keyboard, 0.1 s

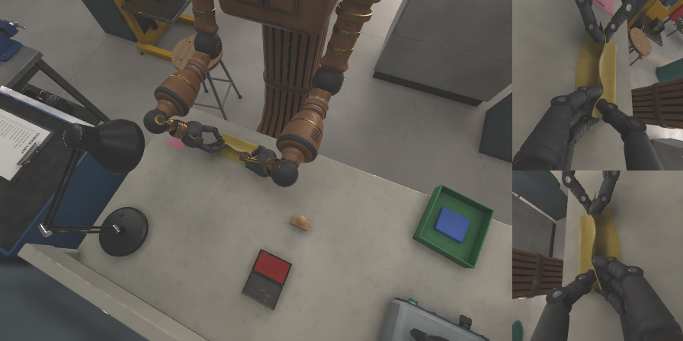R -200 799 430, 70 71 2, -39 41 -82, 0, tips 0 -9 146, 23 2 147, 0 8 149, -23 -1 146. L -70 800 370, -43 71 56, 38 -42 82, 0, tips 0 7 147, 23 -3 147, 0 -10 149, -23 0 146. Camera 840, -7 93 37, 100 8 0

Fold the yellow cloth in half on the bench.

R> thumb 0 -6 1 index 0 6 0 middle 0 5 0 ring 0 6 0 L> thumb 0 7 0 index 0 -5 1 middle 0 -5 0 ring 0 -6 0
